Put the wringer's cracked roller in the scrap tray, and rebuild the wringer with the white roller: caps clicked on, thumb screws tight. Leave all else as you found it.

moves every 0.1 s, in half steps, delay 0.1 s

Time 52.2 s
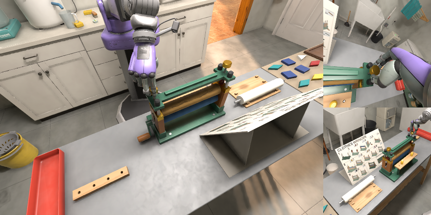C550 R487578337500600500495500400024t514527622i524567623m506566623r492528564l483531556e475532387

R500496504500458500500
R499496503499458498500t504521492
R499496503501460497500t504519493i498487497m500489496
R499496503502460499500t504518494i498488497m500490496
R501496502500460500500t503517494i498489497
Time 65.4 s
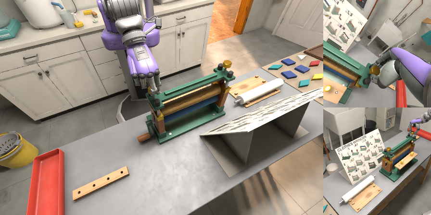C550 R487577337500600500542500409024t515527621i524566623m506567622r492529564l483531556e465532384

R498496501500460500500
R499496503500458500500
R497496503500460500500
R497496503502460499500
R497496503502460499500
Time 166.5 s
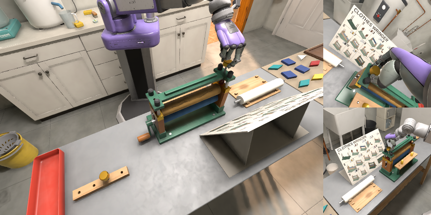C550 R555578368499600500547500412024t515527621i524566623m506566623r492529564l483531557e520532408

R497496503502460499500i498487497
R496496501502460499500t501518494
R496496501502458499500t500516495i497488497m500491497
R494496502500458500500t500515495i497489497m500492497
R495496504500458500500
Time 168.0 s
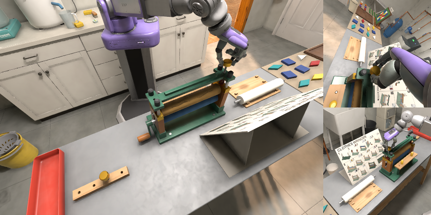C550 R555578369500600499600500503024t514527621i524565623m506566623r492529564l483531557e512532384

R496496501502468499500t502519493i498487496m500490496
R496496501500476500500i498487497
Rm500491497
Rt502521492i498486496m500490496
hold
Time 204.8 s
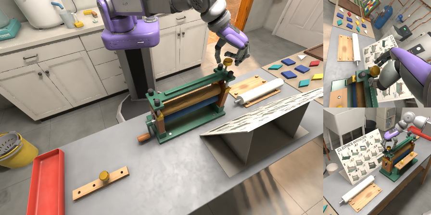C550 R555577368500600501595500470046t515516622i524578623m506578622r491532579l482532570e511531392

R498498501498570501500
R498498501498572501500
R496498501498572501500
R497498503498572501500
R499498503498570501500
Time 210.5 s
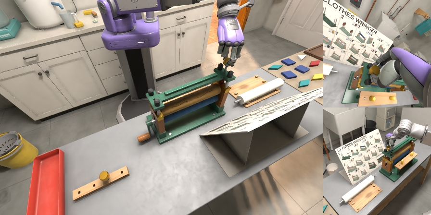C550 R555576368500600500513500401024t514527622i524567623m506566623r492528564l483531556e529531411

R499496503500460500500i499489497m500491496
R499496503500460500500t502521492i499488497m499490496
R499496503501458497500t503523492i498487497m499489496
R499496503501458497500t504525491i498486497m500487495
R499496503499460498500t504526490i498485496
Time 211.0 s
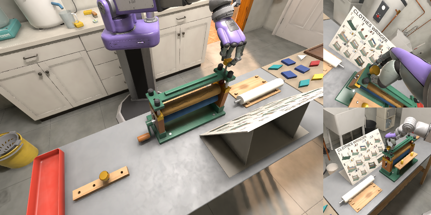C550 R555576368500600500547500412024t514528621i524567623m505566622r492528564l483531556e521531408

R499494503500460500500t504525490
R499494503500460500500t504524491i497486496m499488495
R497496503502458499500t505523492i497487497
R497496503502458499500
R496494501500460500500t504522492i498487497m500489496
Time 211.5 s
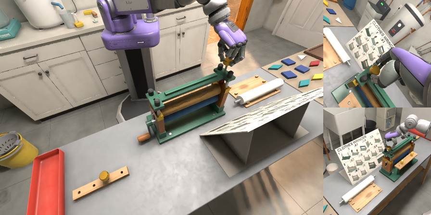C550 R555576368500600500578500438024t514528622i524567623m505566622r492528564l483531556e514531401

R498494501500460500500t503521492m501490496
R498494501500458500500t503520493i499488497
R498494501499458498500t503519493m500491496
R499494503501460497500m500491497
R499494503502460499500i498489498
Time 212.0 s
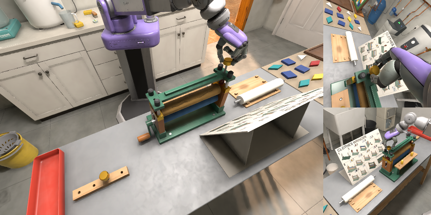C550 R555576368500600500595500470024t515527622i524567623m506566622r492528564l483531556e511531392

R499492503500458500500t502521492i498488497m500491496
R497492503500458500500
R497492503500458500500
R497492503500460500500
R497492503500460500500t503522492i498487497m500490496
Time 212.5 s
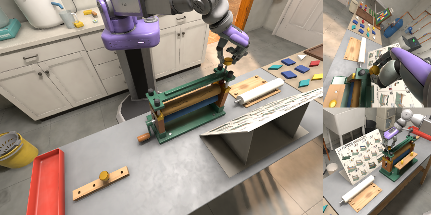C550 R555576368500600500600500503024t514527622i524567623m506566622r492528564l483531556e512530385

R497494503502464499500t504523492m500489496
R497494503502470499500
R497494503500482500500
R497494503500492500500
Rt503521493m500490496
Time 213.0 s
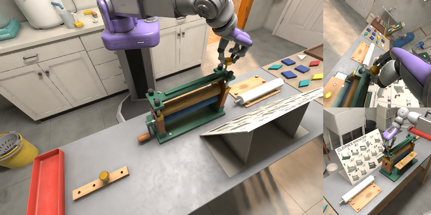C550 R555576368500600500596500528024t515528622i524567623m506566622r492528564l483531556e514530377

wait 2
Rt501510497i499494499m500495498r500500499
Rt500500499i500501500m500499500r500500501
Rt500499500m500501500r499500500
Rr500500499
Rt501500500i500501500m500501500r500500499
R498498501t500499500
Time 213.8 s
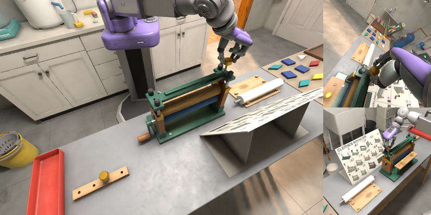C550 R555575368501600500596499528028t514525622i524569623m506568623r492528565l483531557e514530377

Rt500495500i500505500m500504500r500500501
Rt500492500i500507500m500509500r500500504l500500502
Ri499507500m501509500r499502509l499501507
Rl499500507
Rr499502507l500501510
Ri500501500r500501505l500501508
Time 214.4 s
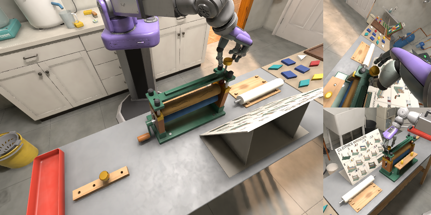C550 R555576368500600500596500528045t515518622i524577623m506578623r491530573l482532563e514530377

Rr500501503l500500504
Rl500501502
Rl500500502
hold
Rl500500501
R498498501500504500500
R499500503500512500500
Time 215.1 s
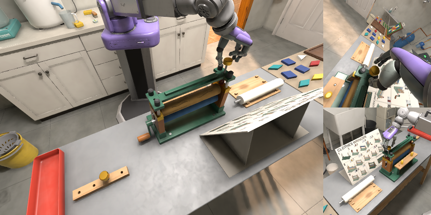C550 R555576368500600500596500527046t515517622i524578623m506579623r491531578l482532570e514530377

R499502503500522500500
R499502503500530500500
R498502501500544500500
R499500503500558500500
R497498503498566501500
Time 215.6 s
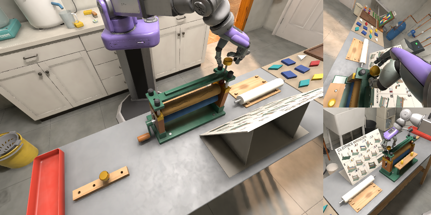C550 R555577368500600501600500500046t515517622i524578623m506579623r491531578l482532570e512531382

R497496503498570501500
R499496503498570501500
R498498501498570501500
R498498501497570499500
R498498501497572499500
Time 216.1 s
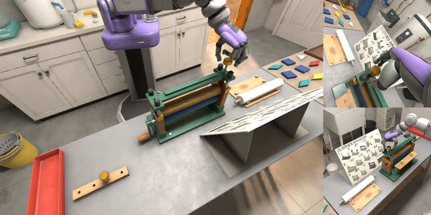C550 R555576369500600501578500437046t515517622i524578623m506579623r491531578l482532570e514531401

R496496501498572501500
R496498501500572500500
R496498500500572500500
R497498499499572503500
R497498499499570503500
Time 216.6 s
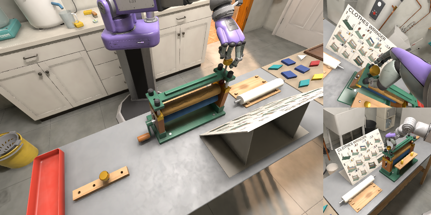C550 R555576369501600501531500405046t515517622i524578623m506579623r491531578l482532570e522531409

R500500500499572503500
R498500501501572502500
R498500501501572502500
R498498501499570503500
R498498501499570503500
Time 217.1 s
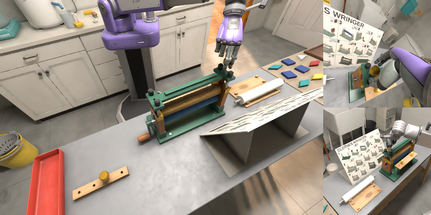C550 R555576369501600500469500405046t515517622i524578623m506579623r491531578l482532570e537530410

R499498503501572502500
R498498501500572500500
R500498500501566502500
R498498501503554501500
R497498499503540501500
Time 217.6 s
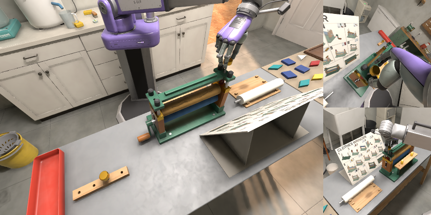C550 R556576369501600500418500442046t515517622i524578623m506579623r491531578l482532570e555530402

R497496499501528502500
R498498501501516502500
R498498501
R498498501500502500500
hold
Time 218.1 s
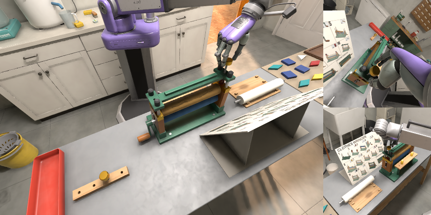C550 R555576369500600500411500454046t515517622i524578623m506579623r491531578l482532570e557530399

R498498501
Rt500503500i500496500m500496500
Rt500507500i500493500m500493500
Rt500509500i500490500m500490500
Rt500510500m500495500
Rt500503500i500494500m500495500
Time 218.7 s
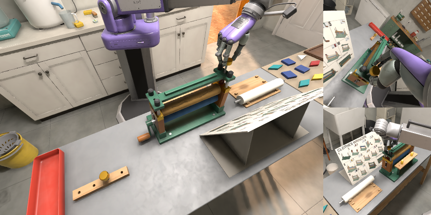C550 R555576368500600500411500454033t515523622i524571623m506572623r491531578l482532570e557530399

Rt501507498i499494499m500496499
Rt503526490i498484496m499486495r500499496l501500498
Rt506540479i497477492m499479490l502499496
Rt505537481i497479493m499481491r500499496
Rt504535483i497478494m499482492r500499496l502499496
